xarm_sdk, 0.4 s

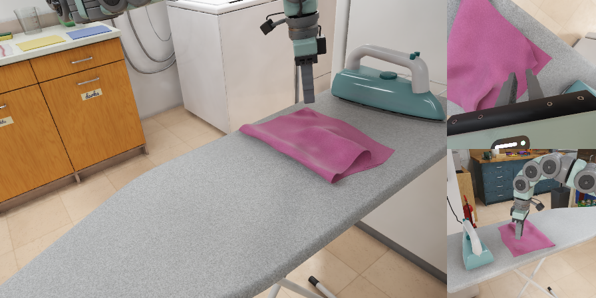R 792 196 949, 9 5 -99, -54 84 0, 20. Base. Camera 1170 -489 1302, -60 60 -54, 75 66 -10
arm.set_servo_cartesian([791.8, 196.5, 948.7, -179.7, 6.2, -147.3])
arm.set_gripper_position(151)
base.move(0.0, 0.0, 0.0)

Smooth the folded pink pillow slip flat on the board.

arm.set_servo_cartesian([793.2, 195.9, 950.0, -179.7, 6.3, -147.3])
base.move(83.7, -18.6, 0.1)
